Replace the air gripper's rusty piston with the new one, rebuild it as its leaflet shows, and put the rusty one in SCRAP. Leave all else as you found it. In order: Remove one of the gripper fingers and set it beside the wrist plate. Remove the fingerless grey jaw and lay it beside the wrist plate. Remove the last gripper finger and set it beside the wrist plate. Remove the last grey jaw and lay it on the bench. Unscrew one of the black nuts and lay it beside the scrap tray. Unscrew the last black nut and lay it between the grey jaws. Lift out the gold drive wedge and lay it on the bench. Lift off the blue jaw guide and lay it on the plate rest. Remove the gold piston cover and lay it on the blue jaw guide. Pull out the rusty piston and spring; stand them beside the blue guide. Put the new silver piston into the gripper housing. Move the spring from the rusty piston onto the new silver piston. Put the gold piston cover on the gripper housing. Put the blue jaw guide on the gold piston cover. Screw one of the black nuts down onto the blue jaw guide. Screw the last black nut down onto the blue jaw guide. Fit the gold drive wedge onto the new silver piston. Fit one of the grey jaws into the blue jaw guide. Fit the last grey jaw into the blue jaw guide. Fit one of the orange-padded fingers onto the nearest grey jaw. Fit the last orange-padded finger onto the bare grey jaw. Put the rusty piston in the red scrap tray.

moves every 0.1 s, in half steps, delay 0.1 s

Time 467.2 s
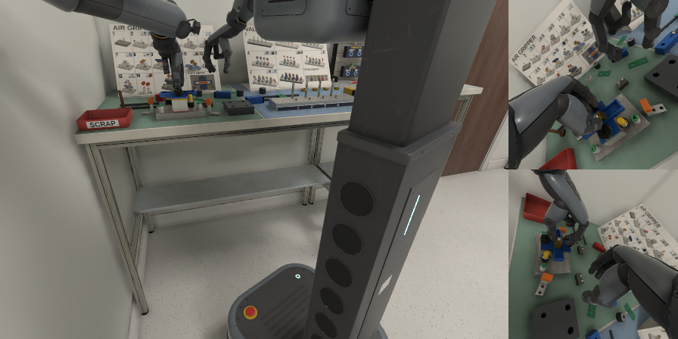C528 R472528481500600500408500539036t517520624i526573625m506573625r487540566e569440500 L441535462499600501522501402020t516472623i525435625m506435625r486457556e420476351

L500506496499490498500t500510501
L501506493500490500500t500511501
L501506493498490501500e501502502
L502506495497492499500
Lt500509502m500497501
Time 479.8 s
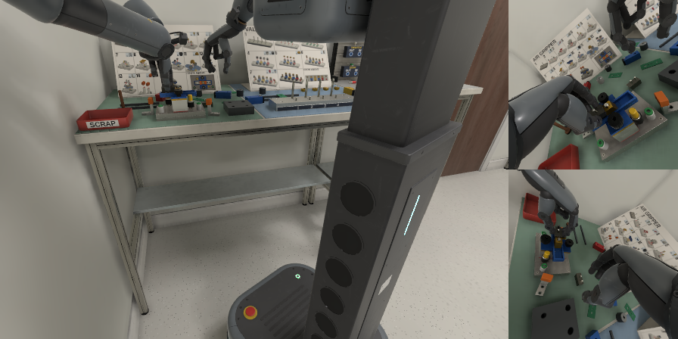C528 R471528481500600500408500539036t517520624i526573625m506573625r487540566e569440500 L434537458500598519523518404013t517468623i525439625m506438624r486458556e422477338

L502502499485500495500
L501502502482500494500
L500504504485500495500
L498506505490500496500
hold
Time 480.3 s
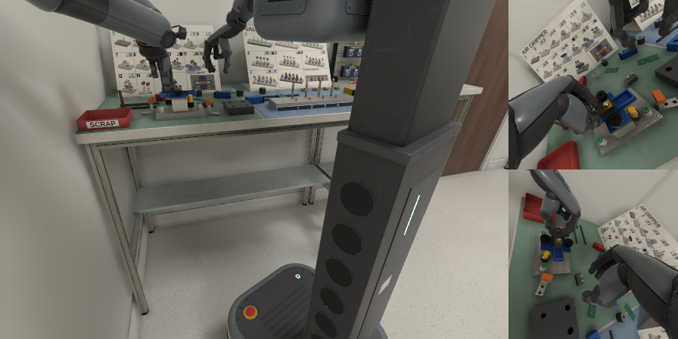C528 R471528481500600500408500539036t517520624i526573625m506573625r487540566e569440500 L434538458504600507524506403013t517468623i525438625m506438624r486458556e420474344

L499500503
hold
Lm500507497
hold
Lt502483494
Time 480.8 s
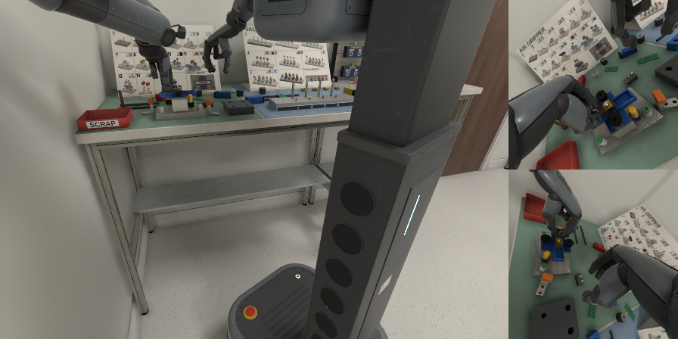C528 R472528481500600500408500539036t517520624i526573625m506573625r487540566e569440500 L434538459504600506524505403008t517465622i525440624m506441623r486458556e420474344

hold
L500502500
L498504501
hold
hold
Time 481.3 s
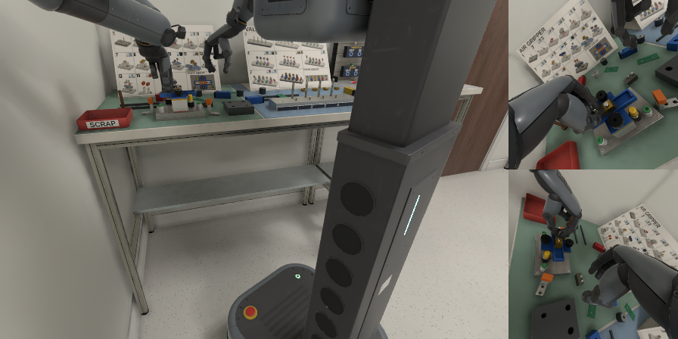C528 R472528481500600500408500539036t517520624i526573625m506573625r487540566e569440500 L434538459504600507524505403008t517465622i525441624m506441623r486458556e420474344

hold
hold
L499506498t501489496i499506498m500504498
Lt500498500i500501500m500501500
Lt500501500i500499500m500499500
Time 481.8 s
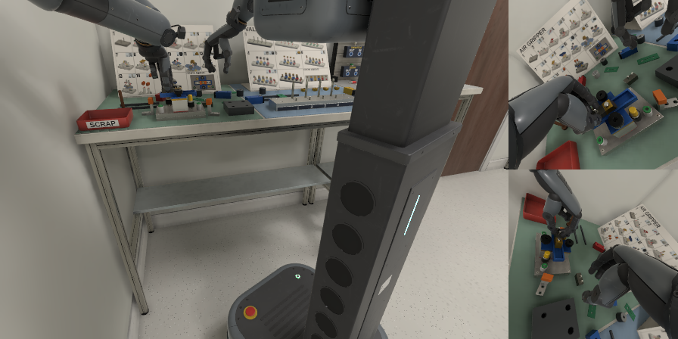C528 R472528481500600500408500539036t517520624i526573625m506573625r487540566e569440500 L433538459504600507524506403008t517465623i525440624m506441623r486458556e420474344

Lt500503500i500497500m500497500r500500501
Lt500504500i500495500m500495500r500501502
Lt500508501i501492500m500492501r500501505
Lt499507501m500493501r500502506
Lr500501506
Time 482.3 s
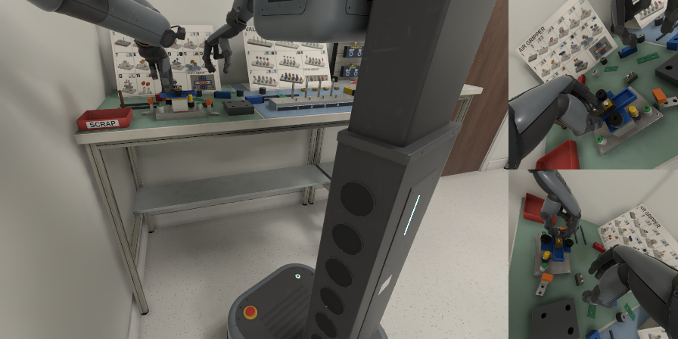C528 R472528481500600500408500539036t517520624i526573625m506573625r487540566e569440500 L433539458504600506524505403025t517474624i525431625m506432624r487459561e420474344

Lt500503500i500498500r500501505
Lt500502500
Lm500499500r500500502
hold
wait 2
R494508502500510500500t500502500m500499500 L500488500
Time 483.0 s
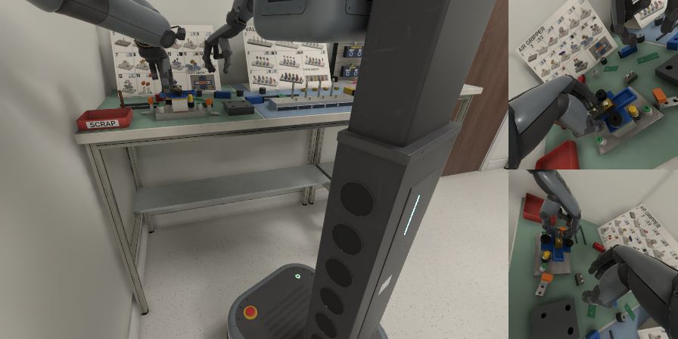C528 R471528481500600500408500539036t517520624i526573625m506573625r487540566e569440500 L433539459504600506524505403031t517477624i526430625m506429624r487460566e420474344

R490520506500522500500t500507499i500497500m500497499 L500474500t500503500i500497500m500498500
R480536510500538500500t500502500i500498500m500498500 L498462501500502500500e495470498
R469550515500554500500t500506499i500497500m500497500 L496458500500506500500t500502500i500498500
R464560517500566500500t500498500i500499500m500499500 L484466498499516503500
R462560518500568500500 L471478497497528503500
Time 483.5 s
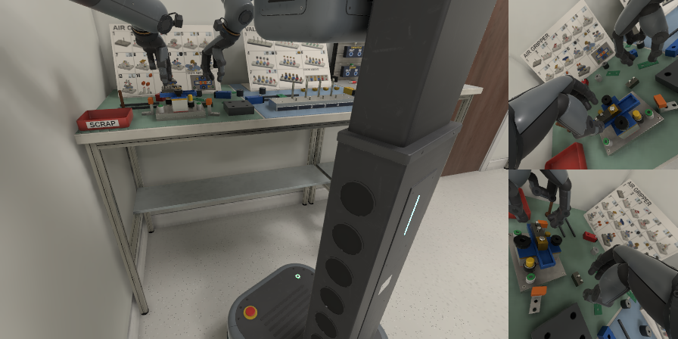C528 R467537484500600499426501567028t517526623i526571625m506570625r487540566e560446499 L433531458504600506520505402036t517479624i526427625m506427624r487460566e419469343

R468552516502558499500 L455482495497542503500
R475542513502548499500 L443480493497554503500
R482530510501534502500 L439476493498558505500
R490520506501522502500 L441476494498558505500
R495510504502512499500 L451480497497552503500
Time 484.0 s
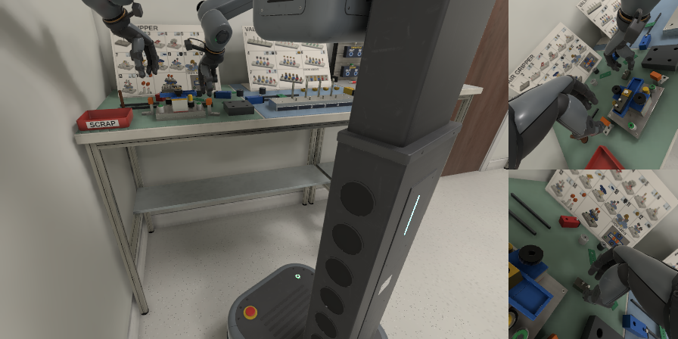C528 R459548488500600500464500593031t517523623i526570625m506570624r487540566e542458494 L417525457501600502472502404036t517479624i526427625m506427624r487460566e418458346

L462484496496544502500
R500500500500500500500 L472490496496530502500
L481492497498520501500
L493496499
L497498499500504500500
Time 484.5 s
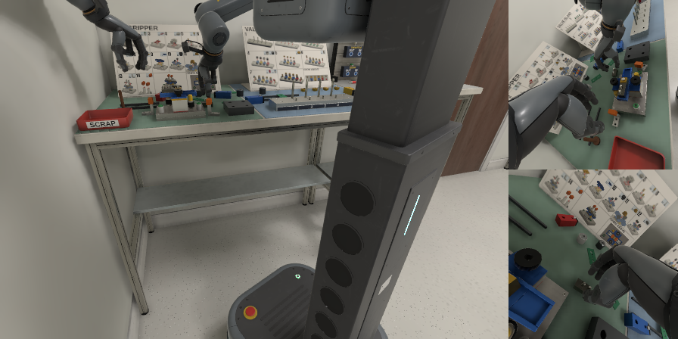C528 R459549488500600500465500594031t517523623i526570625m506570624r487540566e541459494 L410522456500600500449500414036t517479624i526427625m506427624r487460566e417460352

hold
hold
hold
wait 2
R500510500500498500500
R500522500500496500500
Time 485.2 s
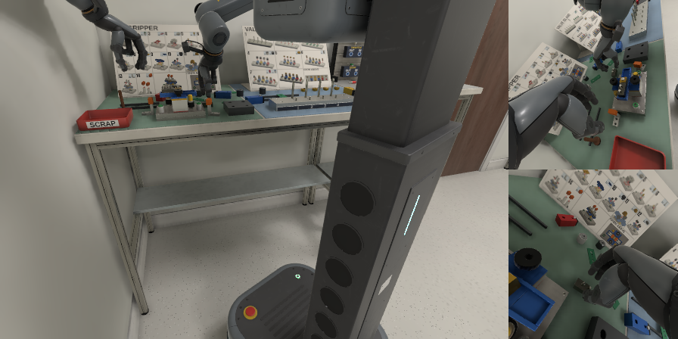C528 R459550488500600500465500594031t517523623i526570625m506570624r487540566e541459494 L410522456500600500448500415036t517479624i526427625m506427624r487460566e417460352

R500530500
R500530500
R500526500
R500520500
R500510500
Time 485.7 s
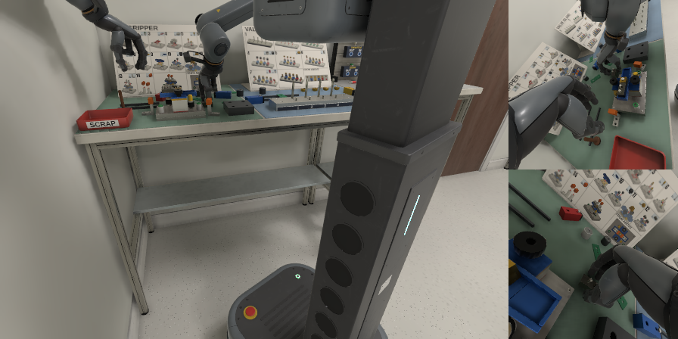C528 R459557488500600500464500593031t517523623i526570625m506570624r487540566e540463493 L410522456500600500448500415036t517479624i526427625m506427624r487460566e417460352

hold
hold
Rt500505500i499495500m500495500
Rt500511500i499489500m500489500
Rt500511500i499488500m500489500
Rt500502500i500499500m500499500
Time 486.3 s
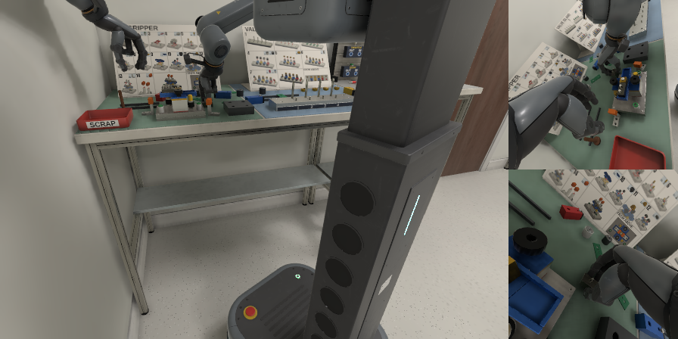C528 R459557488500600500464500593018t517529624i525563625m506563625r487540566e540463493 L410522456500600500448500415036t517479624i526427625m506427624r487460566e417460352

Rt501507497i500497498m500498498r500501499
Rt502516495i500494497m500495497r500500497
Rt502520493i499490496m500492496
Rt502518494r500500497
Rt502518494i499489497m500491496r500500497
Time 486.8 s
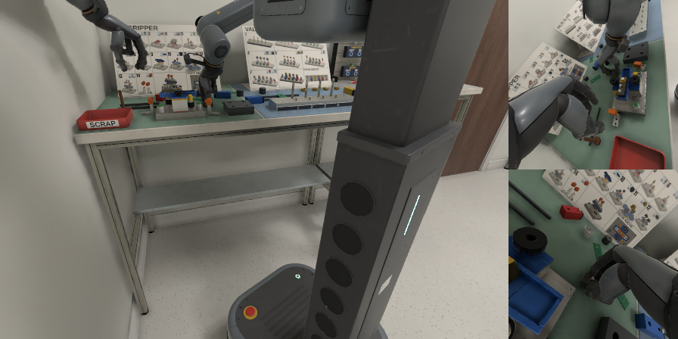C528 R459557488500600500464500593014t517532623i525562624m506562624r487540563e540463493 L410522456500600500448500415036t517479624i526427625m506427624r487460566e417460352

Rm500491497r500500497
Rr500500497
Rr500500497
hold
R500492500
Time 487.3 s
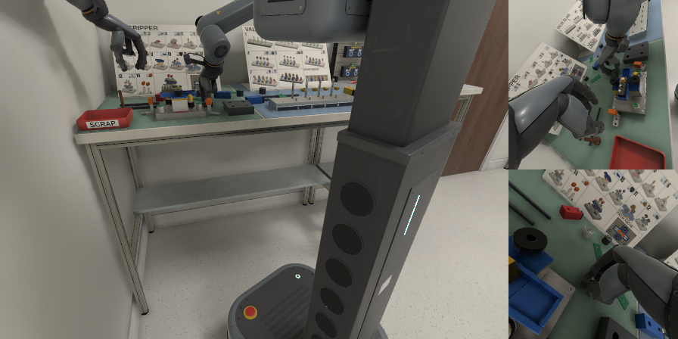C528 R459557488500600500464500593014t516532623i525562625m506562624r487540558e540463493 L410522456500600500448500415036t517479624i526427625m506427624r487460566e417460352

R500480500r500501499
R496462491
R491446473500502500500
R485430454500504500500r500501499
R477416438500506500500
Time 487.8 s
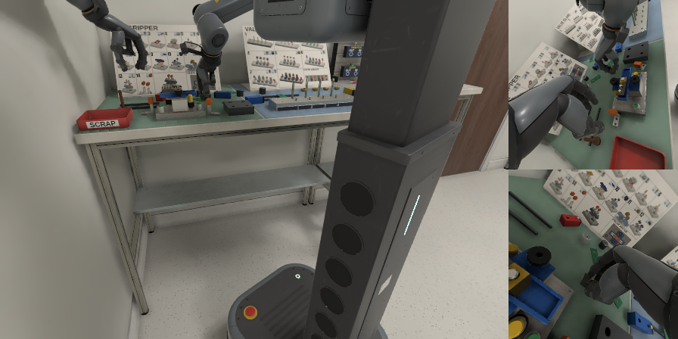C528 R458548485500600500465500594014t516532623i525562625m506562624r487541558e540459493 L410522456500600500448500415036t517479624i526427625m506427624r487460566e417460352

R473420429500506500500
R472438427499506498500
R476462436499506498500
R480480447500506500500
R485498465
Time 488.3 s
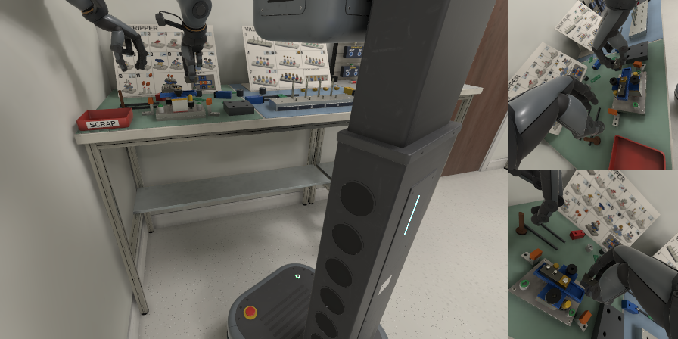C528 R450532466500600500470500596014t516532623i525562625m506562624r487542557e529452486 L410522456500600500448500414036t517479624i526427625m506427624r487460566e417460352

R495512483
R500514496
R500508500
hold
hold
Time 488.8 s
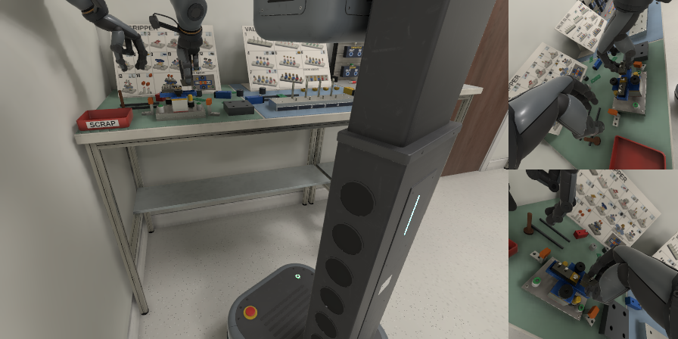C528 R449534464500600500471500596014t516532623i525562625m506562624r487542557e527454484 L410522456500600500448500415036t517479624i526427625m506427624r487460566e417460352

hold
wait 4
R500504500505500502500
R500508500512500504500
R499512498517498504500
R498514496518498506500
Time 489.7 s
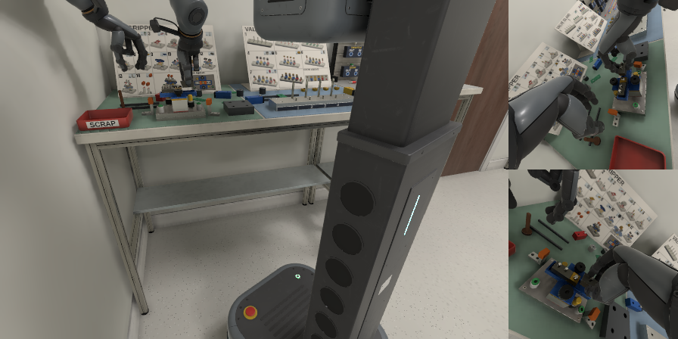C528 R449536464498600507470492595014t516532623i525562625m506562624r487542557e525454482 L410522456500600500448500415036t517479624i526427625m506427624r487460566e417460352

R499516498512500504500
R501514497505500502500
R502508495
R503504492
R502502495495500498500
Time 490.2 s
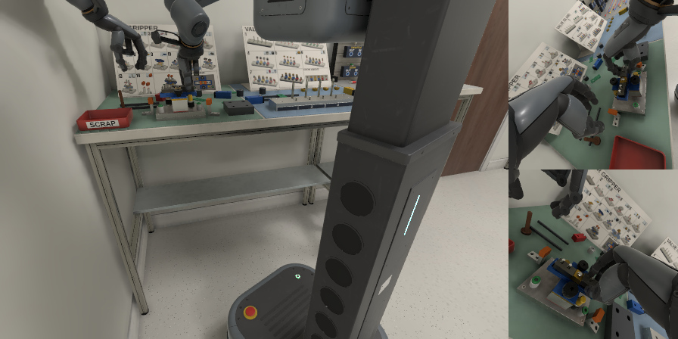C528 R449538463496599513470486594014t516532623i525562625m506562624r487542557e522455480 L410522456500600500448500415036t517479624i526427625m506427624r487460566e417460352

R501502497490500496500
R498502501485500495500
R499502503482500494500
R500502504488500496500
R500502506493500499500
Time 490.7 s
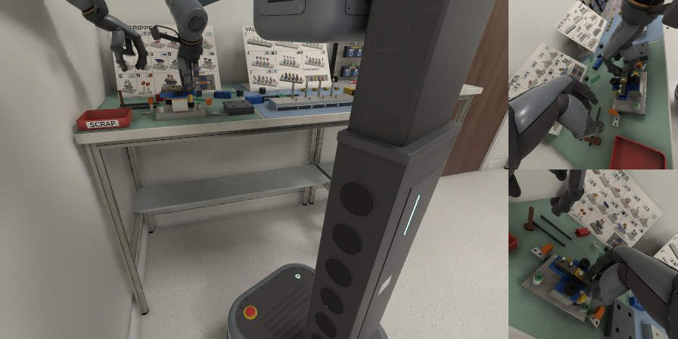C528 R449539463499600501470499595008t517535622i525560624m506560623r487542557e525456483 L410522456500600500448500415036t517479624i526427625m506427624r487460566e417460352

Rt502516494m500492497r500501500
hold
Ri499491497 L501500502
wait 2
R501506502
R503508503
hold
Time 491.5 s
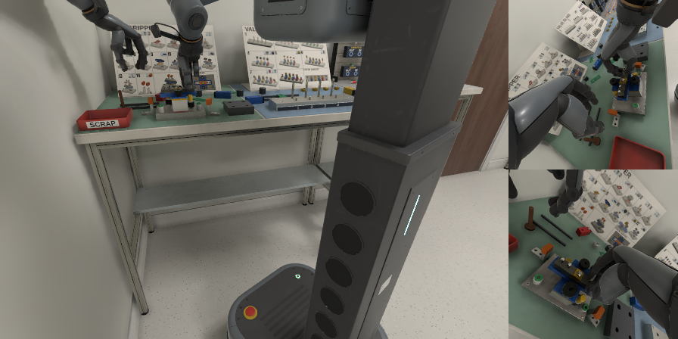C528 R449539464499600500470500595011t517533623i525561624m506561624r486543557e526456484 L410522456500600500448500414036t517479624i526427625m506427624r487460566e417460352

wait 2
R503510501t501510497i500495498m500495498
Rt500501500i500499500m500499500
Rt500499500i500501500m500501500
Rt500499500i500501500m500501500
Rt500497500i500505500m500505500r500499502
Rt500494500i501507500m500509501r500499505
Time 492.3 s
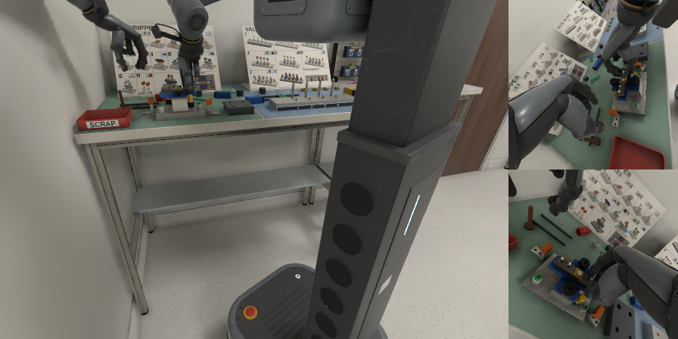C528 R449539464500600500470500595017t517529623i525563625m506562624r486543557e526457484 L410522456500600500448500415036t517479624i526427625m506427624r487460566e417460352

Rt500495500r500499505
Rm500504500r500499506
Rr500499505
Ri500501500r500499504
hold
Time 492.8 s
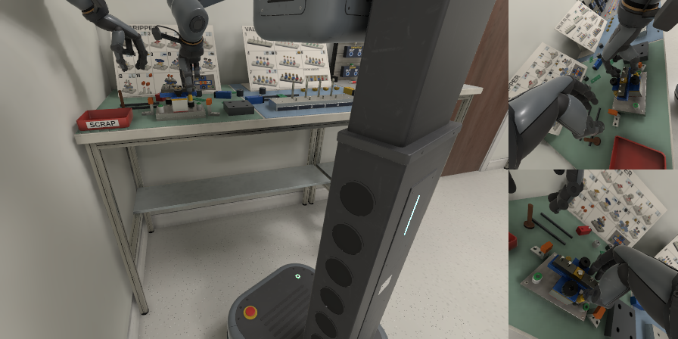C528 R449540464500600500470500595030t517524623i526570625m506570624r487541565e526457484 L410522456500600500448500415036t517479624i526427625m506427624r487460566e417460352

hold
R500498500
R500496500
hold
R500498500
hold
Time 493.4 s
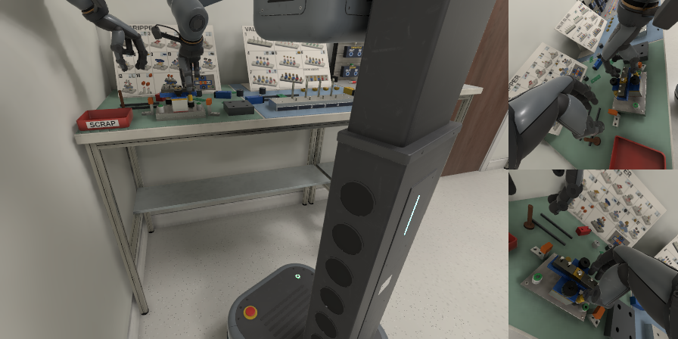C528 R449540464500600500470500595031t517523623i526571625m506570624r487540566e526457484 L410522456500600500448500414036t517479624i526427625m506427624r487460566e417460352

hold
Rt500498501i500502501
Rt500491502i501510502m500492496
Rt500479502i502522502m500481480
Rt500470499i502528499m500475462
Rt500473497i502524497m500483460
Rm500492475
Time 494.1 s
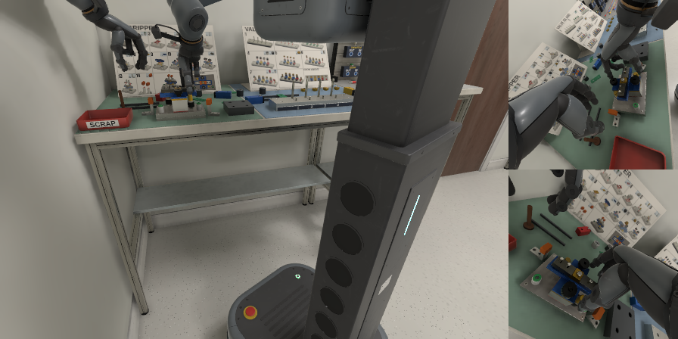C528 R449540464500600500470500595062t516494624i528600625m506545588r487540566e526457484 L410522456500600500448500415036t517479624i526427625m506427624r487460566e417460352

Rm500498490
Rm500500495
Rm500500495 L500500500
Rm500500497
R503498501500502500500t500504502i499495501
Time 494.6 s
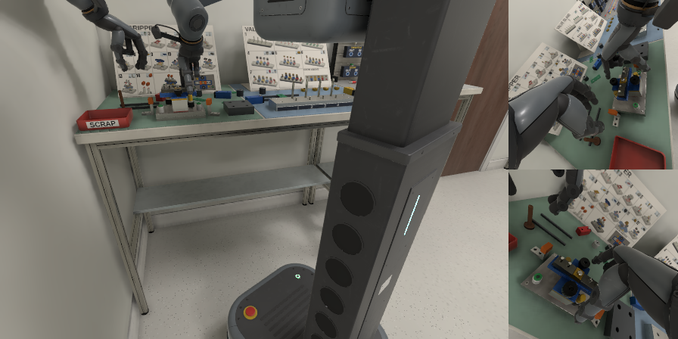C528 R449540464500600500470500595070t516487622i529604624m506544575r487540566e526457484 L410522456500600500448500415036t517479624i526427625m506427624r487460566e417460352

R506496500500506500500t500510502i499489501
R517496499500518500500t500512501i499490500
R532500498500532500500t500512501i499493499
R543506495499544498500i499493499
R552510494499552498500i499489500e499526498
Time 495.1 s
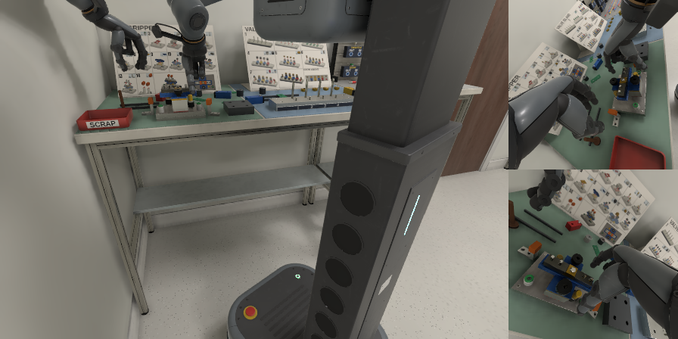C528 R455540463500600500492500600047t517503625i527590625m506544575r487540566e526458483 L410522456500600500448500415036t517479624i526427625m506427624r487460566e417460352

R552510494499552498500t500503498i499489500
R543510495499544498500t500508499i499489500
R532506498500532500500t500510500i499495500
R522504500502522499500t500510500i500495500
R513502499501512497500t500499500
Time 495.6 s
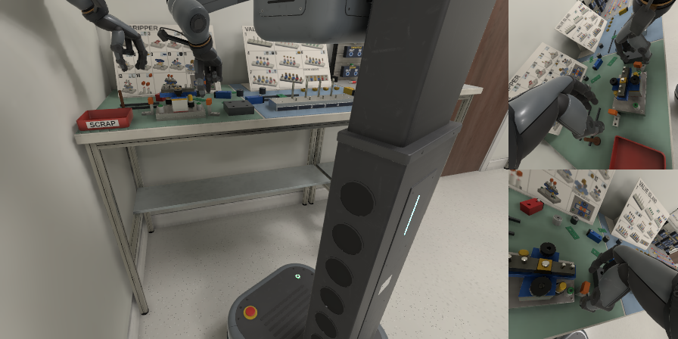C528 R465542462500600500527500596031t517513624i526576625m506544575r487540566e526463484 L410522456500600500448500415036t517479624i526427625m506427624r487460566e417460352

R504502498499504498500t500505499i499490498m500500498r500500499
Rt500501500i500499500m500501500r500500501
Rt500504500i500502500m500500501
Rt500503500i500501500m500500501r500500501
Rt500503500i500502500
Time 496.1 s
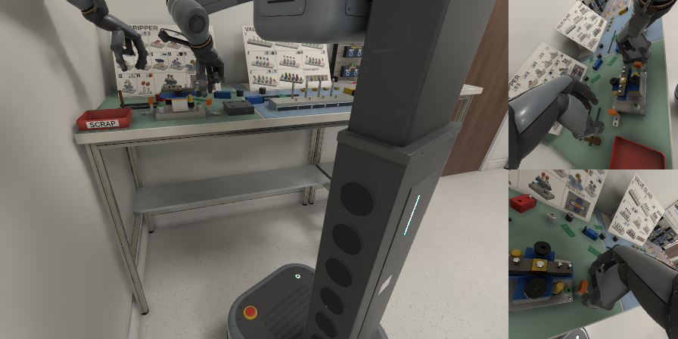C528 R466542462500600500529500596025t517517623i526572625m506544575r487540567e526463483 L410522456500600500448500415036t517479624i526427625m506427624r487460566e417460352

hold
hold
R500510500
R502522499
R502528499
R500528500
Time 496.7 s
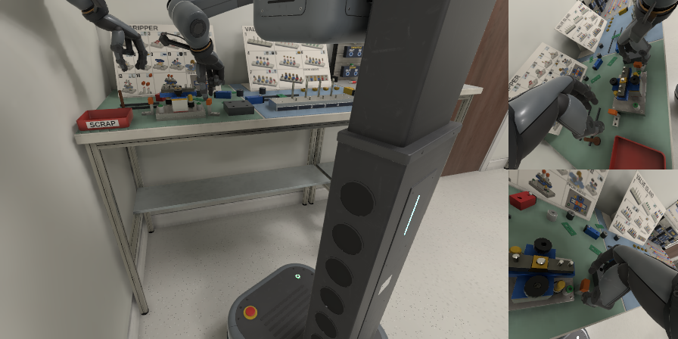C528 R466546462500600500529500596024t517518623i526574625m506544575r487540567e526465483 L410522456500600500448500415036t517479624i526427625m506427624r487460566e417460352

R500524500
R500518500
R500510500
hold
hold
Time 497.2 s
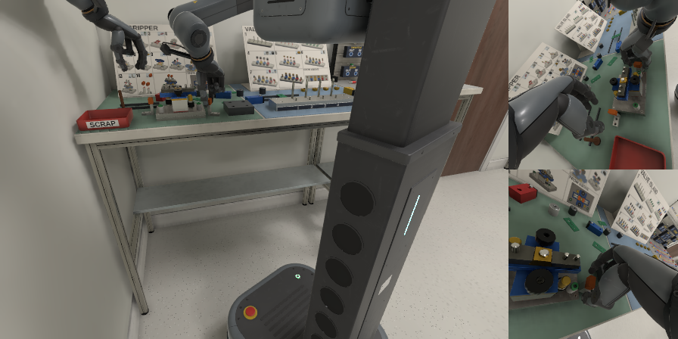C528 R466550462500600500529500596024t517518623i526574625m506544575r487540567e525467482 L410522456500600500448500415036t517479624i526427625m506427624r487460566e417460352

Rt500503500i500498500
Rt500508500i499492500
Rt500512500i499489500
Rt500511500i499488500
Rt500501500i500498500
Rt501505499i500494498m500500498r500500498
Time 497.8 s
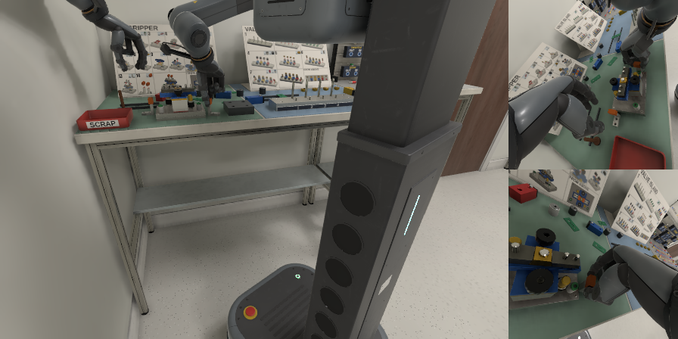C528 R466550462500600500529500596010t517527624i525564626m506544575r487540567e525467482 L410522456500600500448500415036t517479624i526427625m506427624r487460566e417460352

Rt501512496i499489495m500500497r500500497
Rt502515496i499486495m500500497
Rt502514496m500500497r500500497
Rt503515496i499486496m500500497r500500497
Rm500500497r500500497
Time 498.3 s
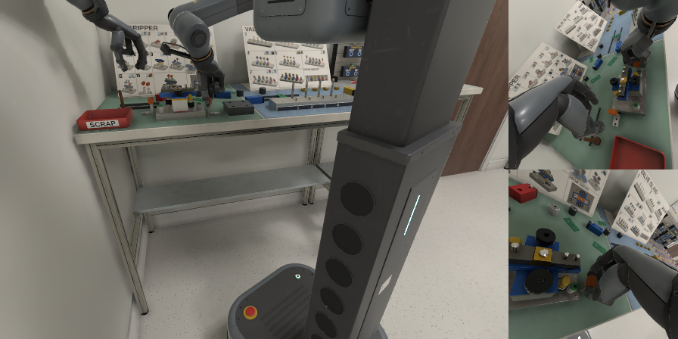C528 R466550462500600500529500596008t516529623i525563624m506544571r487540563e525467482 L410522456500600500448500415036t517479624i526427625m506427624r487460566e417460352

Rm500500497r500500497
hold
R502498499i499486495m500500497r500501497
R502490499
R500480500m500500497r500501498
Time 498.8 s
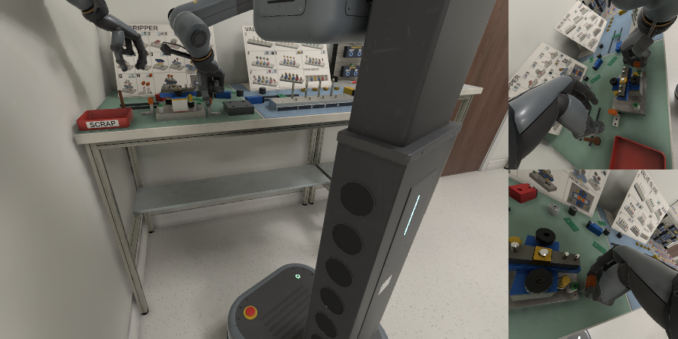C528 R466549462500600500529500596008t515529623i525563625m506544566r487541558e525467482 L410522456500600500448500415036t517479624i526427625m506427624r487460566e417460352

R498464501500498500500
R496448500500496500500m500501498r500501499
R483428501500492500500
R468416502500486500500e491436495
R463418500500482500500e490434491
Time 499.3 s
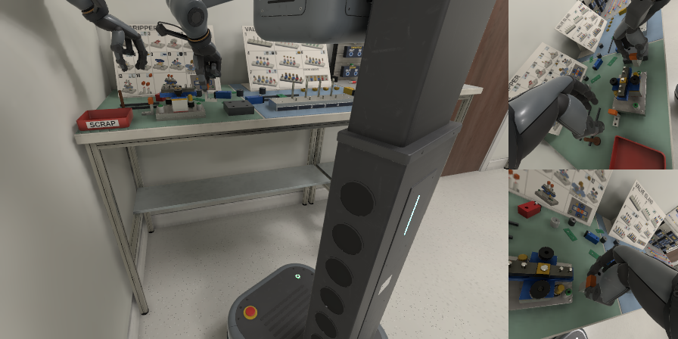C528 R462533462500600500523500597008t515529623i525563625m506545564r487542557e525457483 L410522456500600500448500415036t517479624i526427625m506427624r487460566e417460352

R463430500500482500500
R463456500500482500500
R458476502500480500500
R451490501500476500500t505515496
R448498500500476500500
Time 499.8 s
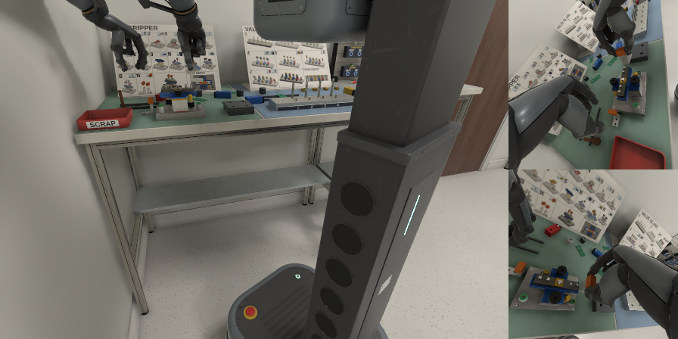C528 R451522463501600500504500600008t516529623i525563625m506545564r486542557e523449480 L410522456500600500448500415036t517479624i526427625m506427624r487460566e417460352

R461506499500482500500
R478508500501488502500
R492506501
hold
hold
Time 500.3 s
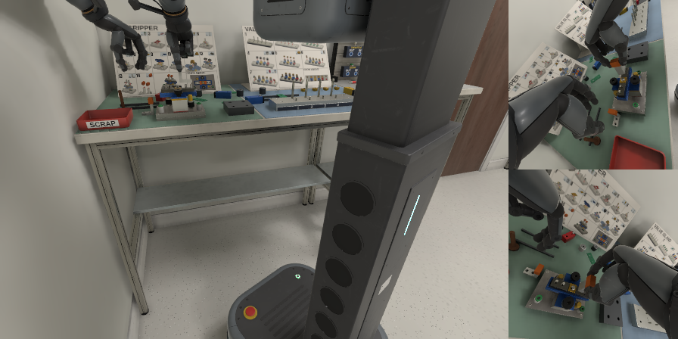C528 R445524463500600500494500600009t517529623i525563625m506545564r486542557e521450478 L410522456500600500448500415036t517479624i526427625m506427624r487460566e417460352

hold
hold
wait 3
R501502497502500499500
R500504496503498497500
R500504496503498497500
